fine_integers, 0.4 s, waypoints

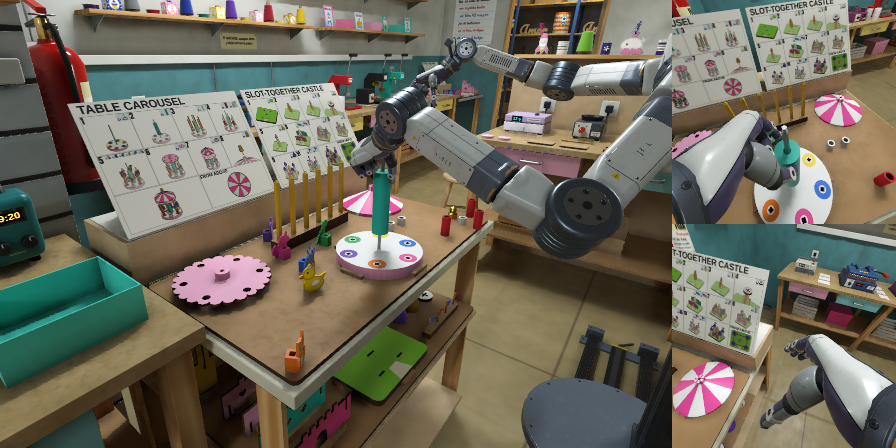R 782 -176 317, 0 47 -88, 100 -1 0, 96, tips 15 -12 123, 21 106 124, 4 106 125, -13 107 122, -28 104 102. L 569 392 216, 1 -51 -86, -100 -1 0, 21, tips 15 -21 124, 15 -67 125, 6 -45 63, -10 -42 56, -22 -42 51. Base. Camera 100 1139 471, 57 -72 -39, -78 -63 0
78225,-17630,31673,-19506,-19390,-4867,9600,1500,-1200,12308,2110,10572,12421,396,10628,12528,-1254,10679,12159,-2815,10444,10218,56857,39158,21627,19336,-19161,5308,2050,1510,-2078,12424,1499,-6745,12549,634,-4511,6303,-1035,-4190,5589,-2197,-4161,5093,0,0,0

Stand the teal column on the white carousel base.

78220,-17642,31675,-19508,-19391,-4866,9600,1493,-1193,12310,2113,10562,12425,393,10616,12531,-1256,10666,12164,-2816,10434,10224,56856,39178,17437,19364,-19160,5293,514,1687,-3914,12030,1707,-5030,12085,635,-4513,6295,-1042,-4185,5621,-2153,-4163,5074,0,0,0
